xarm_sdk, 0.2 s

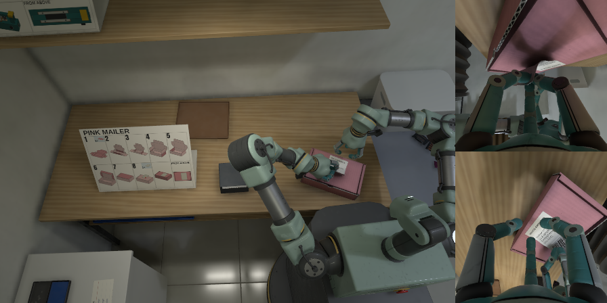R 456 -67 120, 3 -2 -100, -87 49 -3, 35, tips 0 -25 147, 22 13 147, -22 13 146. L 390 5 103, 12 -72 -68, 83 45 -32, 0, tips 0 4 145, 8 -5 142, -4 -5 145. Base. Camera -106 439 1192, 50 -2 -86, -11 -99 -4
right.set_servo_cartesian([455.9, -66.8, 120.3, -178.1, -0.3, -119.0])
right.set_gripper_position(211)
right.move_thumb(0.0, -25.4, 146.6)
right.move_index(22.4, 13.0, 147.1)
right.move_middle(-22.4, 12.6, 146.4)
left.set_servo_cartesian([389.7, 4.7, 103.0, -154.6, 40.8, 135.3])
left.set_gripper_position(0)
left.move_thumb(0.0, 4.0, 144.8)
left.move_index(8.1, -4.5, 142.2)
left.move_middle(-3.6, -5.2, 145.2)
base.move(0.0, 0.0, 0.0)

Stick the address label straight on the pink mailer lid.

right.set_servo_cartesian([457.1, -47.9, 107.0, -178.1, -0.2, -119.1])
right.set_gripper_position(212)
right.move_thumb(0.0, -25.3, 146.2)
right.move_index(22.3, 12.8, 147.1)
right.move_middle(-22.4, 12.4, 146.8)
left.set_servo_cartesian([387.7, 4.8, 98.0, -154.6, 40.7, 135.2])
left.set_gripper_position(91)
left.move_thumb(0.0, -13.7, 132.9)
left.move_index(-8.9, 5.4, 130.2)
left.move_middle(19.3, 10.8, 125.2)
base.move(0.1, 0.0, 0.0)
